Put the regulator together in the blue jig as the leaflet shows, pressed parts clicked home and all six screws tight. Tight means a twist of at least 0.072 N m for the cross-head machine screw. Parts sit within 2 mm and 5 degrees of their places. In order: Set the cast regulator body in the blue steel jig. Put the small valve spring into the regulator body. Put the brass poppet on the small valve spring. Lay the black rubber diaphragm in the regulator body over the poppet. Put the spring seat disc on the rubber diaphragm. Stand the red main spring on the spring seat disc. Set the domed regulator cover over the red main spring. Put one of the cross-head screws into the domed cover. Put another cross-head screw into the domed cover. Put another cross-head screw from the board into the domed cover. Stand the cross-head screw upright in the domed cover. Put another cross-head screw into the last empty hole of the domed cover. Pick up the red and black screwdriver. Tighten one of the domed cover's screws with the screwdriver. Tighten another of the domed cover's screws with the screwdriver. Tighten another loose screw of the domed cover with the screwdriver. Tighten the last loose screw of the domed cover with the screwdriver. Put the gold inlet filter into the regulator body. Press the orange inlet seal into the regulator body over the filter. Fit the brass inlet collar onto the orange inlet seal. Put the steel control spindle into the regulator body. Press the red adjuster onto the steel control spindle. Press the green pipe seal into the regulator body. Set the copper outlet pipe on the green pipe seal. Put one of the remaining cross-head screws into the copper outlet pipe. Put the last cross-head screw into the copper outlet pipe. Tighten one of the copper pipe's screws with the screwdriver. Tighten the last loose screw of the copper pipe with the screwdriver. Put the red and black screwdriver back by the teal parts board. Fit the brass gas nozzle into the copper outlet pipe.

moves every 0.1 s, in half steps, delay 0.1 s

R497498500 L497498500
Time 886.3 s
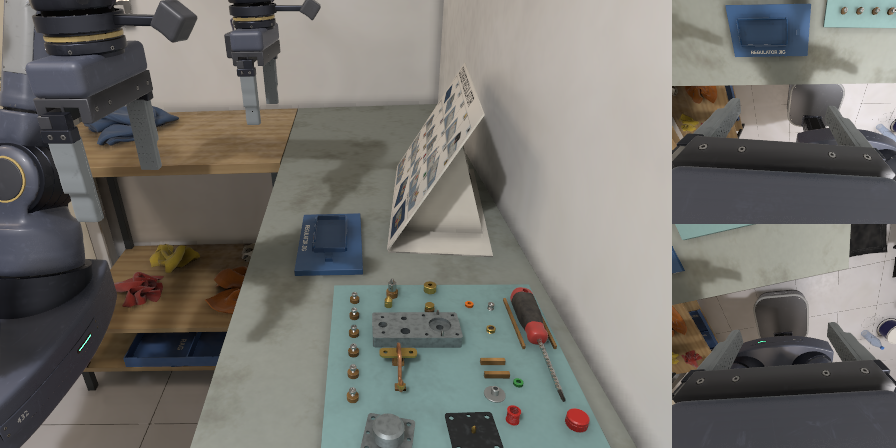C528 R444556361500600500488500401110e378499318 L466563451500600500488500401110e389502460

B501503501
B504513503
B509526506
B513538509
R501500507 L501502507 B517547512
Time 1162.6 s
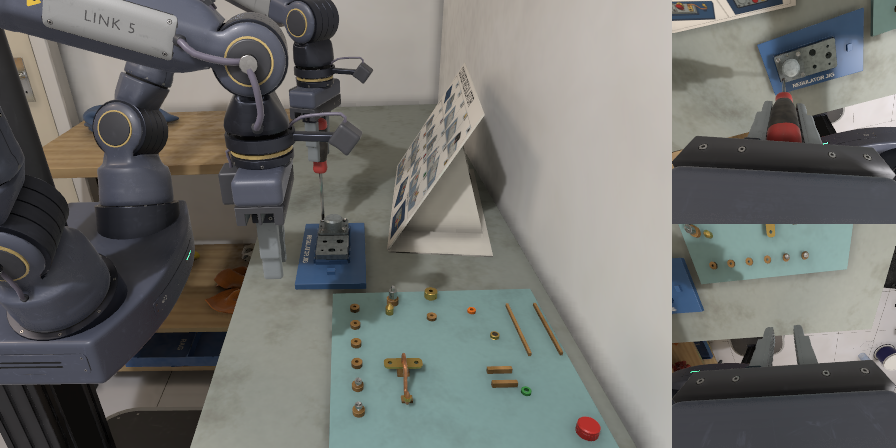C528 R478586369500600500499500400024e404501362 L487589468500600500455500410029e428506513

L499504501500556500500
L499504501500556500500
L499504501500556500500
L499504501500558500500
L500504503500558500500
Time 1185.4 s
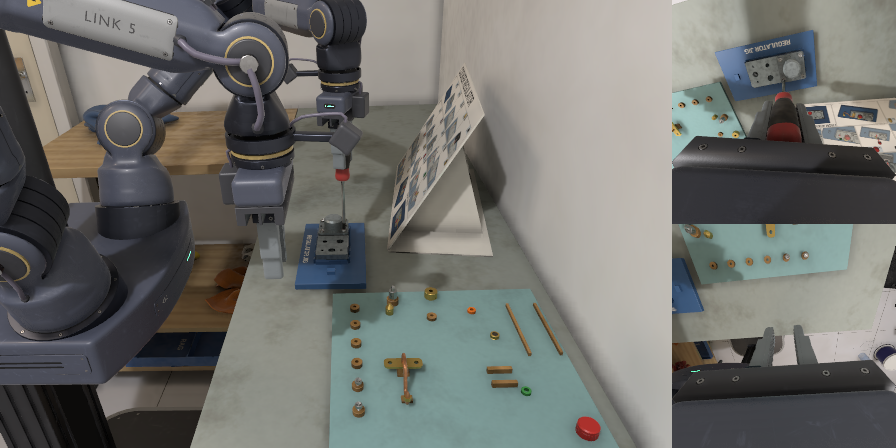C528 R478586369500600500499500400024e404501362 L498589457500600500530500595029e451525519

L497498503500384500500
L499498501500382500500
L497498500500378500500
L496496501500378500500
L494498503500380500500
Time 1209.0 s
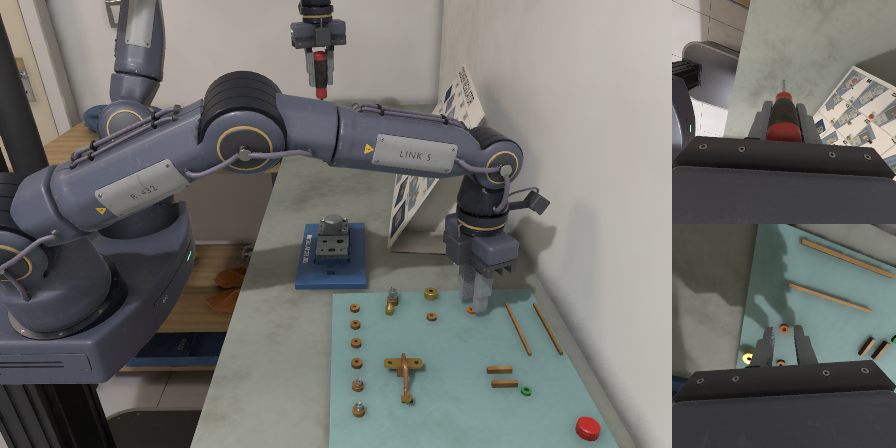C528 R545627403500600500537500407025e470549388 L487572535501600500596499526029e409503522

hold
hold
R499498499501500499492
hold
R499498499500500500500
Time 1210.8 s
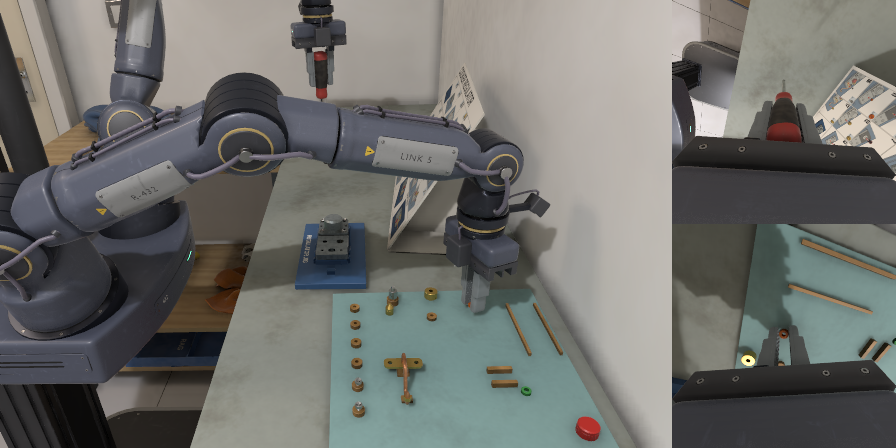C528 R545625403500600500538500407012e470548388 L487572535501600500596500526029e409503522

R459426535500474500500
R433456557500472500500
R419480571500472500500
R415490576500472500500e462444504
R416496577501474501500
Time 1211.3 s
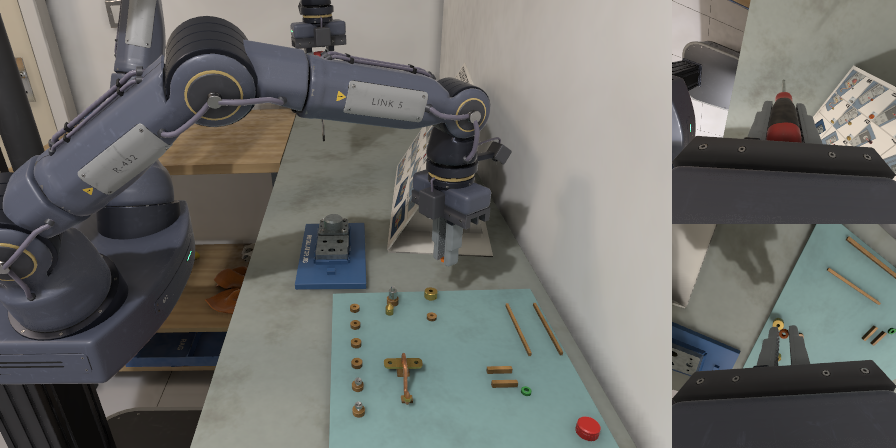C528 R531611416501600500559499419012e459530389 L487572535500600500596500526029e409503522

R419498574501476501500
R416500574500476500500
R415500576500474500500
R416500574500474500500
R419506574501474501500
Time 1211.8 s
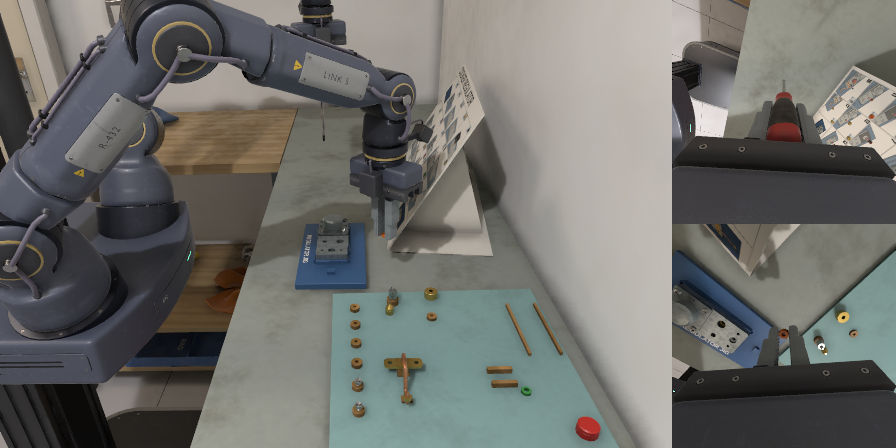C528 R510611435501600500576499434012e451520393 L487572535500600500596500526029e410504522

R426522567501478501500
R436538557500482500500
R457546536500488500500
R480540514
R496524499
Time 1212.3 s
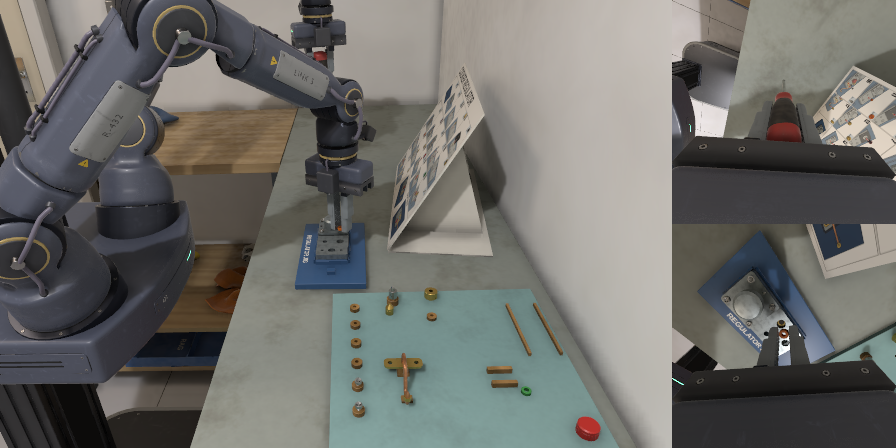C528 R495618450501600500585499447012e450520399 L487572535501600500596499526029e410504522

hold
hold
hold
hold
R500500497
R501504499
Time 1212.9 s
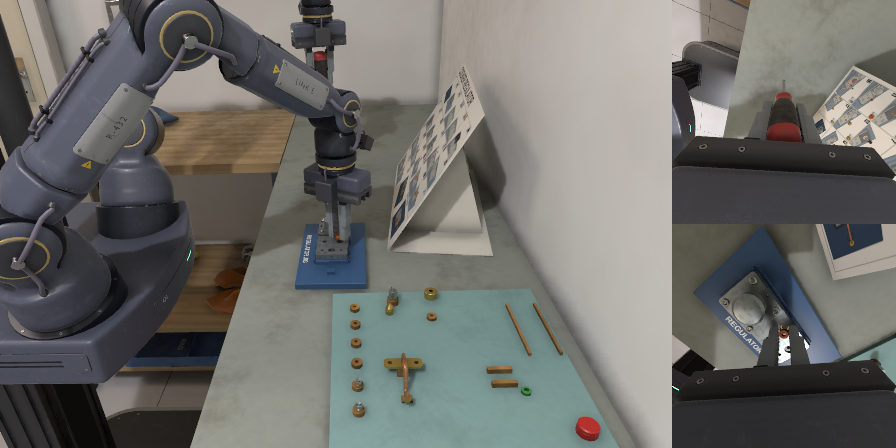C528 R495621450500600500585500447012e451521400 L487572535501600500596499526029e410504522

R499508499
R499508499
R499508499
R499506499
R499504499
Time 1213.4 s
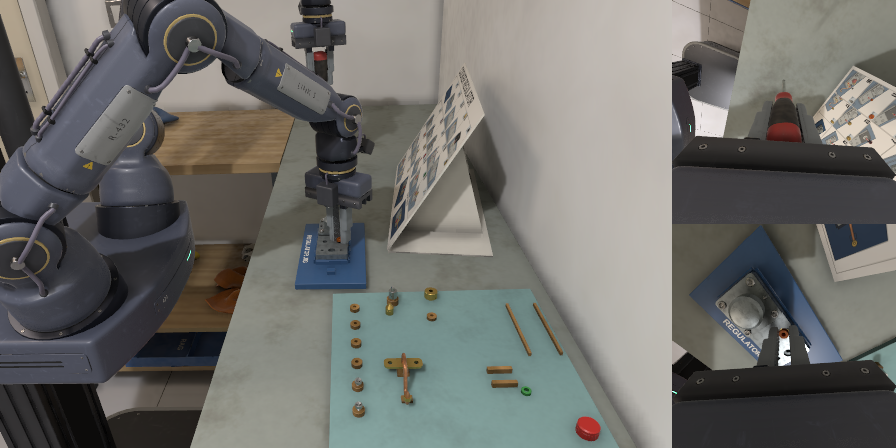C528 R495624450500600500585500447012e452522400 L487572535501600500596499526029e410504522

R497502497
hold
hold
R497500497500500500515
R497500497500500500507
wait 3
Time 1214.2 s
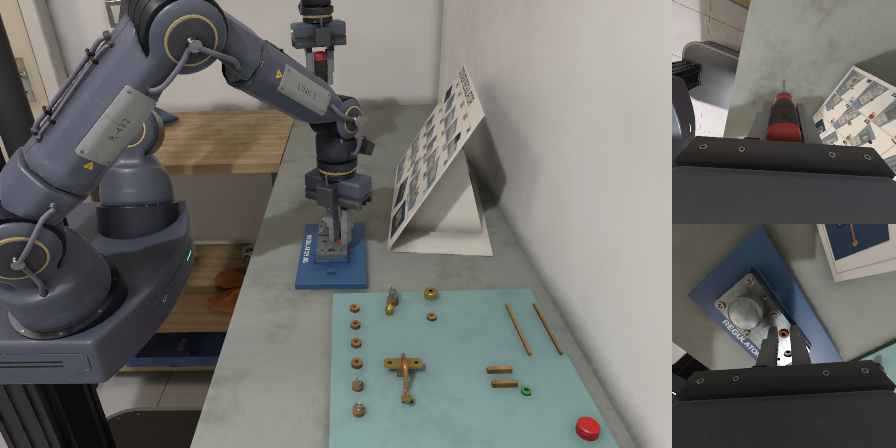C528 R496624450500600500585500447022e452522400 L487572535501600500596500526029e410504522

hold
hold
hold
R499482499
R500464497500502500500
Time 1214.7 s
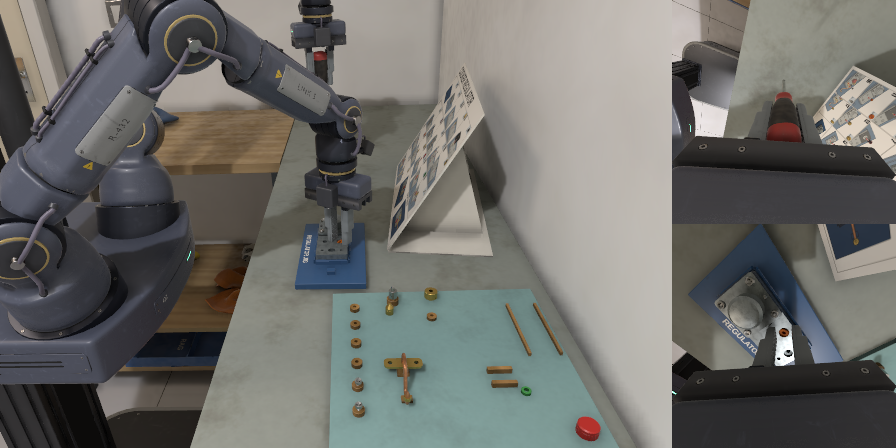C528 R495624449500600500585500447019e452522400 L487572535501600500596499526029e410504522

R510444487500504500500
R523440472500508500512
R547458448500516500500
R567478426500524500500
R576496414500526500500
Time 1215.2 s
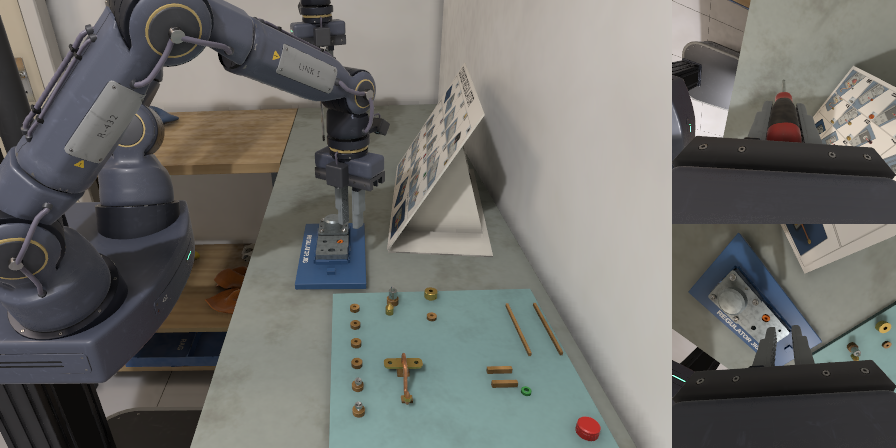C528 R504612440500600500579500438031e450520394 L487572535501600500596499526029e410504522

R577498413500524500500
R577500416500522500500
R580502413500524500500
R577516416499524499500
R567528426500520497500
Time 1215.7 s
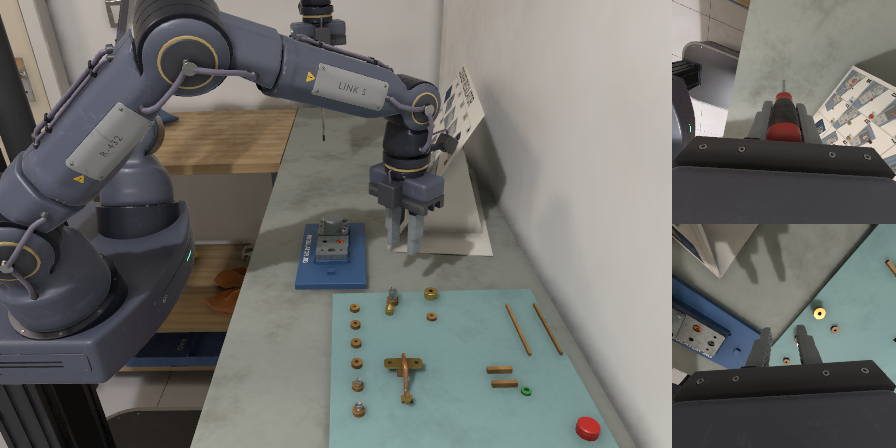C528 R525613419499600500564500423031e458528388 L487572535501600500596499526029e410503522

R541538451501512499500
R519538476
R504524493499500499500
R500508497
hold
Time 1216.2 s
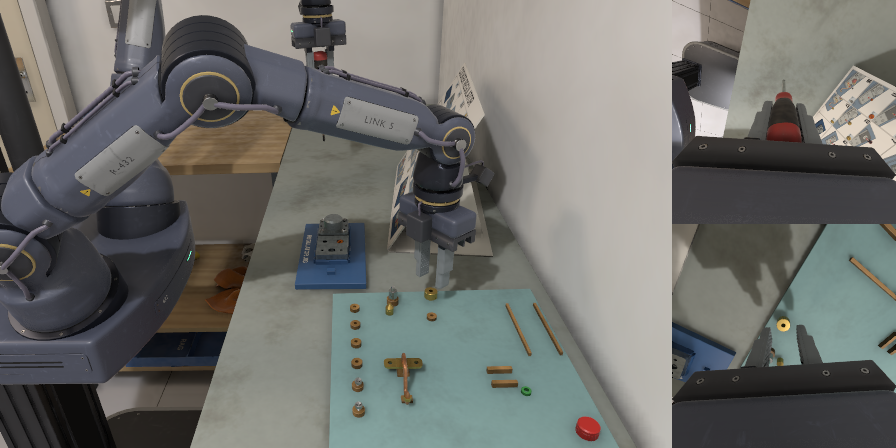C528 R531621412500600500560500420031e462534386 L487572535501600500596499526029e409503522

hold
hold
R499512499
R499528499
R497536500
R497530500500500500491
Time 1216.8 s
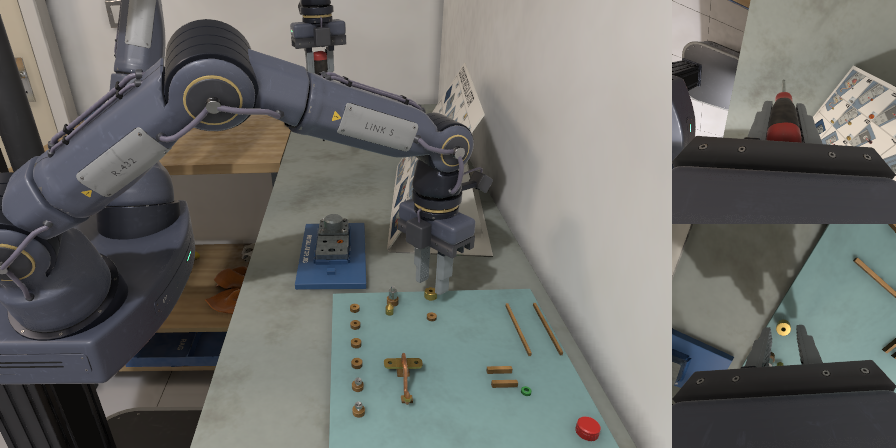C528 R531624412500600500560500420031e463535386 L487572535501600500596499526029e409503522

R497518500
R497508497
hold
hold
R497498500500500500487
